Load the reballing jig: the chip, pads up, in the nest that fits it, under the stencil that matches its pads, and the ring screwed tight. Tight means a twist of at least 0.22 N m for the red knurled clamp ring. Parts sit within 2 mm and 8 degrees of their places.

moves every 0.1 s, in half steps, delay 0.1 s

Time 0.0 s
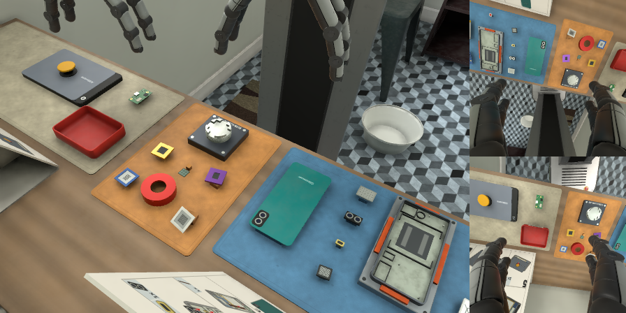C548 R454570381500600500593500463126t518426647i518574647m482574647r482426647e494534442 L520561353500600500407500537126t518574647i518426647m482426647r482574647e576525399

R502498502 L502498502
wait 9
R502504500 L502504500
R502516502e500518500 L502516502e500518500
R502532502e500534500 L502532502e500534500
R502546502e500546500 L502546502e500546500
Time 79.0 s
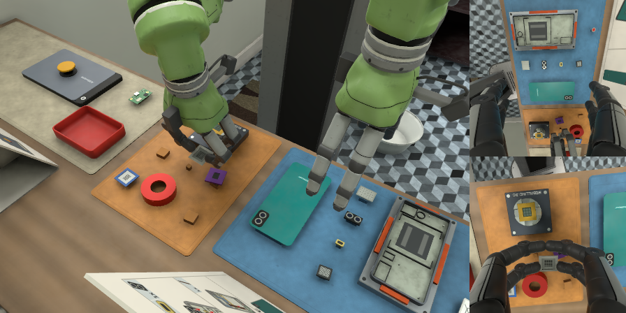C548 R495610357512598514579499439000t518491630i518504630m482521631r482481631e494565424 L544587332500600500440500420126t518574647i518426647m482426647r482574647e580551395

R508502542491494507500
R510502542491494507500
R510502540491496509500
R510502540491496509500
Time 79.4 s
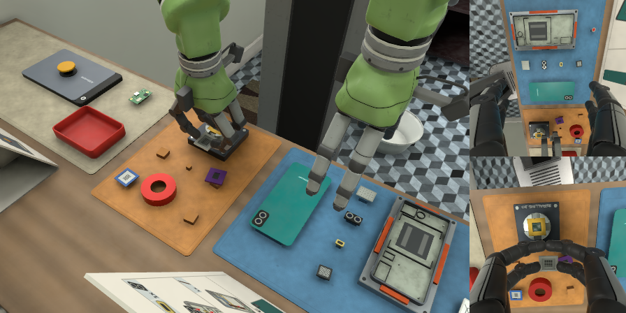C548 R496610366505600506582499442000t518491630i518504630m482521631r482481631e496568435 L544587332500600500440500420126t518574647i518426647m482426647r482574647e580551395

R510504538493496505500
R510508538495498503500
R510510536497498504500
R511510534497498504500
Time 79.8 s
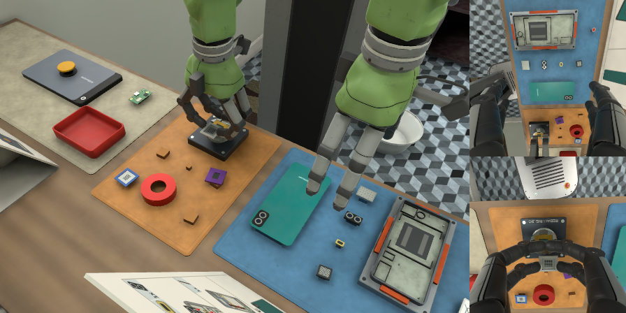C548 R498611372501600501583500444000t518491630i518504630m482521631r482481631e496571445 L544587332500600500440500420126t518574647i518426647m482426647r482574647e580551395

R511510530498500502500
R508512524498500500500
R505512517
R504510511
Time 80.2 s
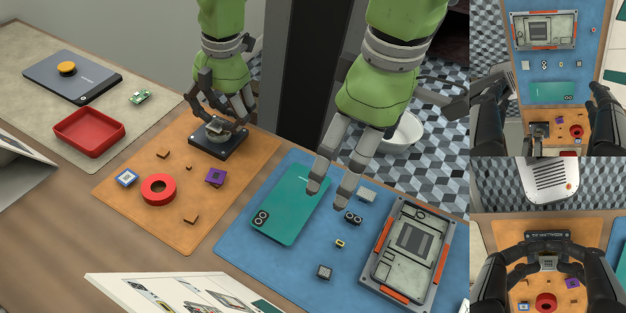C548 R500614378500600500583500445000t518491630i518504630m482521631r482481631e496572453 L544587332500600500440500420126t518574647i518426647m482426647r482574647e580551395

R503506507
hold
hold
hold
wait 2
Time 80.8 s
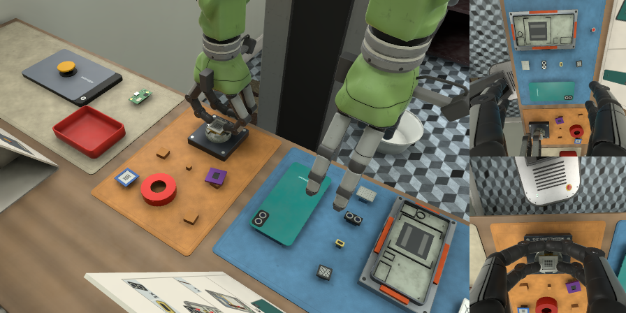C548 R501615379500600500583500445000t518491630i518504630m482521631r482481631e496573454 L544587332500600500440500420126t518574647i518426647m482426647r482574647e580551395

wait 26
Rt500502500i500497499
hold
Rt500501499
Rt500501499
Ri500498498
Ri500498498
hold
hold
hold
hold
hold
hold
hold
hold
hold
hold
hold
Rt500502499
hold
hold
Ri500497499
hold
hold
Rt500501499i500498498
hold
hold
Ri500498499
hold
R502500500
hold
hold
R500500502
hold
hold
hold
Rt500502500i500497499
hold
hold
Rt500502499
Rt500501499
hold
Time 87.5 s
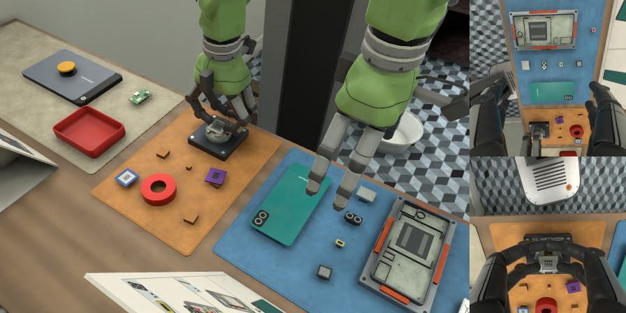C548 R501616379500600500583500445000t518491630i518504630m482521631r482481631e496573454 L544587332500600500440500420126t518574647i518426647m482426647r482574647e580551395

hold
Ri500498498
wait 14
R502500502
R502502502
hold
hold
hold
R500502502
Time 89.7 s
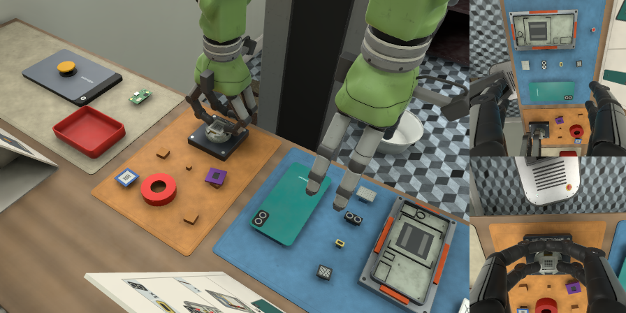C548 R501616379500600500583500445000t518491630i518504630m482521631r482481631e496573454 L544587332500600500440500420126t518574647i518426647m482426647r482574647e580551395

hold
hold
hold
Rt500502499i500497499
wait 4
Rt500501500
Rt500501500
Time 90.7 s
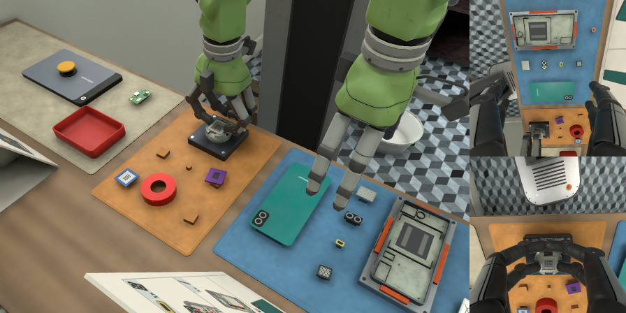C548 R501616379500600499583500445000t518491630i518504630m482521631r482481630e496573454 L544587332500600500440500420126t518574647i518426647m482426647r482574647e580551395

Rt500499500i500500499m500497499r500503499
Rt500492501i500510501m500501500r500498500
Rt500484500i500521500m500506500r500493500
Rt500482501i500523500m500507500r500491500
Ri500516500m500507500
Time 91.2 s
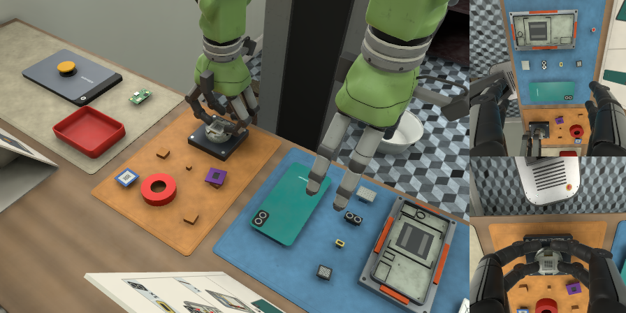C548 R501616379500600500583500445020t518480631i518516631m482523631r482478630e496573454 L544587332500600500440500420126t518574647i518426647m482426647r482574647e580551395

Ri500508500m500503500
Rt500499500
Rt500500499
hold
hold
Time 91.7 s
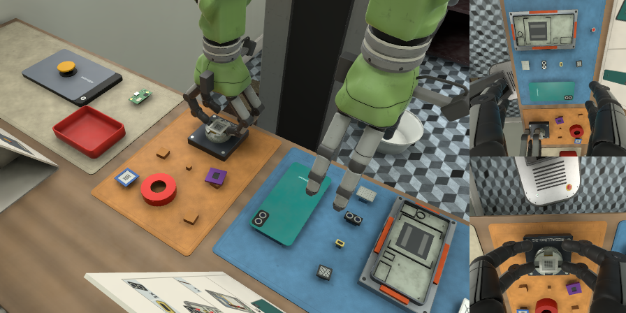C548 R501616379500600500583500445040t518472631i518528631m482528631r482472631e496573454 L544587332500600500440500420126t518574647i518426647m482426647r482574647e580551395

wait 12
R502496502
R502492502
R502486502
R502482502
R500478500
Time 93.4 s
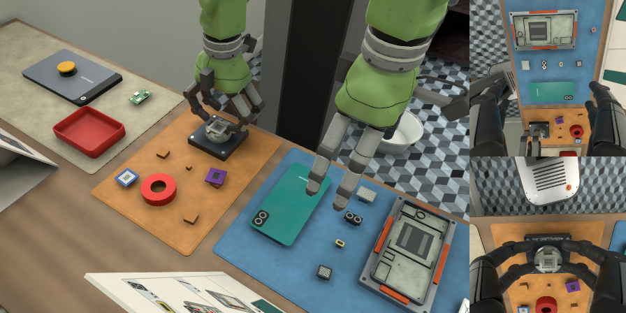C548 R501615379500600500583500445040t518472631i518528631m482528631r482472631e496573454 L544587332500600500440500420126t518574647i518426647m482426647r482574647e580551395

R500476500
R497476495
R493476493
R493480491
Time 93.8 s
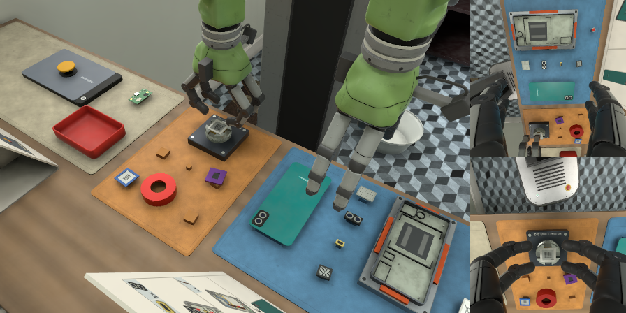C548 R500610379500600500583500445040t518472631i518528631m482528631r482472631e496571453 L544587332500600500440500420126t518574647i518426647m482426647r482574647e580551395

R495484493
R497486495
R496490497
hold
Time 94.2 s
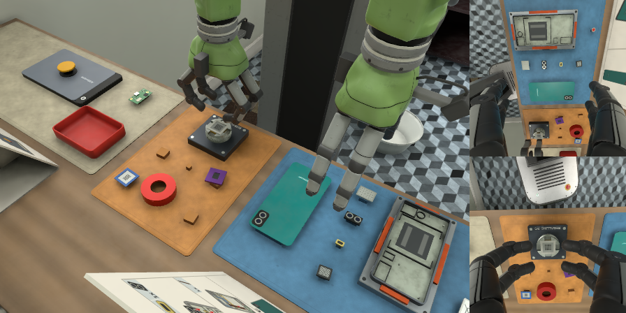C548 R499606377500600500583500445040t518472631i518528631m482528631r482472631e496569450 L544587332500600500440500420126t518574647i518426647m482426647r482574647e580551395

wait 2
Rt500499502i500502502m500502502r500498502
Rt500490510i500512510m500512510r500489510
Rt500473516i500528516m500528516r500472516
Rt500461513i500535514m500535514r500465514
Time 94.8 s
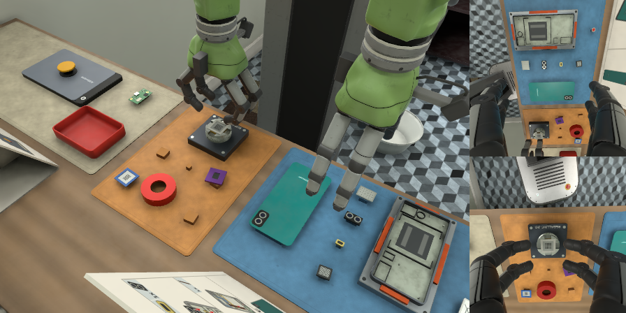C548 R499606377500600500583500445053t518466637i518534637m482535637r482466637e496569450 L544587332500600500440500420126t518574647i518426647m482426647r482574647e580551395

Rt500469506i500530507m500530507r500470507
Rt500481501i500521501m500521501r500479501
Rt500491499
Ri500505499
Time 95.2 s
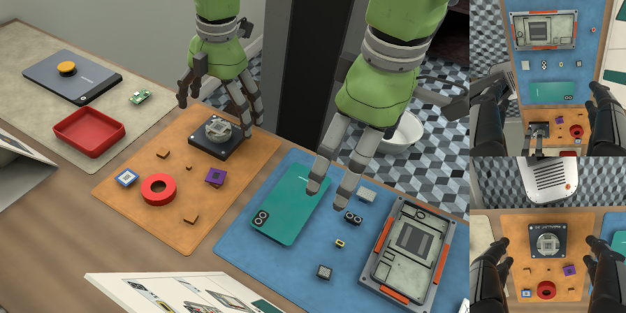C548 R499606377500600500583500445126t518429647i518572647m482572647r482429647e496569450 L544587332500600500440500420126t518574647i518426647m482426647r482574647e580551395

hold
R500498502t500504500i500498500m500498500r500502500
R498498500500496500500t500513500i500492500m500492500r500508500
R497498495500490500500i500488500m500488500r500512500
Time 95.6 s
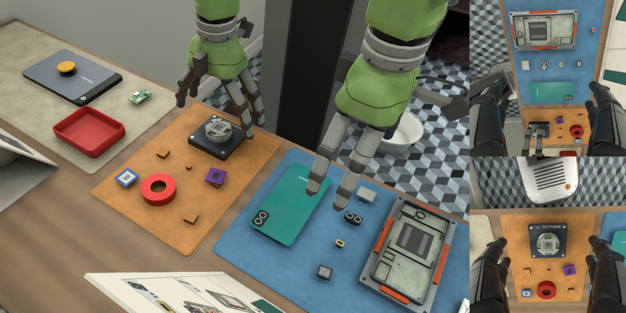C548 R499606377500600500583500445126t518428647i518573647m482573647r482427647e496569450 L544587332500600500440500420126t518574647i518426647m482426647r482574647e580551395

R495500491500482500500t500510499i500489499m500490499r500511499
R492500489500478500500t500506499i500490499m500490499r500510499
R488498486500472500500t500505500i500489500m500490500r500511500
R486498484500466500500t500504500i500488500m500488500r500512500
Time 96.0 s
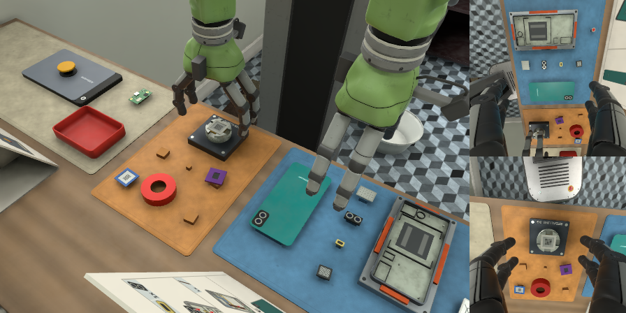C548 R497606374500600500590500456101t518442646i518558646m482559647r482442647e496568448 L544587332500600500440500420126t518574647i518426647m482426647r482574647e580551395

R485498481500464502500t500505500i500487500m500488500r500512500
R485500481500462502500t500506500i500488500m500489500r500512500
R485498479498462500500t500508500i500495500m500490500r500505500
R485498481498464500500t500508500i500495500m500495500r500505500
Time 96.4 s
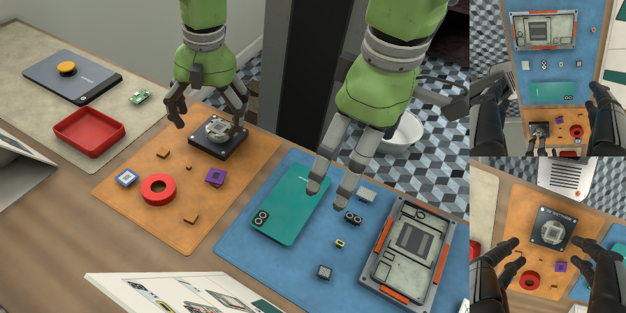C548 R495606371500600500598500478083t518447646i518545646m482547647r482454647e496567444 L544587332500600500440500420126t518574647i518426647m482426647r482574647e580551395

R485498479498464500500t500509500m500496500r500504500
R485500481500464500500t500498500i500498500r500502500
R485500479500462502500t500501500i500492499m500491499r500508499
R487498480500462502500t500504500i500499500m500499500r500501500
